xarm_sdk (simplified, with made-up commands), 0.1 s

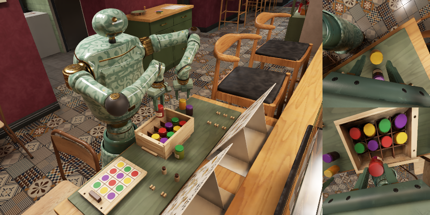R 362 14 181, 0 0 -100, 0 -100 0, 41. L 337 266 101, -14 14 -98, 70 71 0, 58. Base. Camera 1014 -724 813, -55 63 -55, 78 62 -7
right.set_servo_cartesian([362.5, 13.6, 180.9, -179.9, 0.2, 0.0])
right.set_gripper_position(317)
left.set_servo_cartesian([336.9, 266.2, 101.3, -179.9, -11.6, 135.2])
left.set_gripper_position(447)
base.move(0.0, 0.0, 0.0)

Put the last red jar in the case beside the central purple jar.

right.set_servo_cartesian([363.0, 13.7, 152.4, -179.9, 0.1, 0.1])
right.set_gripper_position(240)
left.set_servo_cartesian([337.4, 266.4, 99.8, -179.9, -11.6, 135.2])
base.move(-0.1, -0.2, 0.0)
